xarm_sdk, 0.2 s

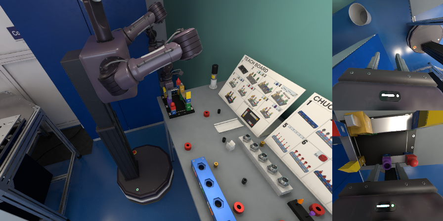R 318 20 108, 0 0 -100, 2 -100 0, 46. L 322 534 142, -1 0 -100, -43 -90 0, 46. Base. Camera 180 -795 707, 10 74 -66, 97 -22 -11
right.set_servo_cartesian([317.6, 20.5, 108.0, 179.7, 0.3, 1.4])
right.set_gripper_position(354)
left.set_servo_cartesian([322.5, 533.5, 142.2, 179.7, 0.6, -25.7])
left.set_gripper_position(352)
base.move(0.0, 0.0, 0.0)

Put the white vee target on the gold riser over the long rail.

right.set_servo_cartesian([319.8, 9.9, 138.4, 180.4, 0.2, -0.4])
left.set_servo_cartesian([322.5, 533.6, 142.1, 179.8, 0.6, -25.7])
base.move(0.0, -0.1, 0.0)
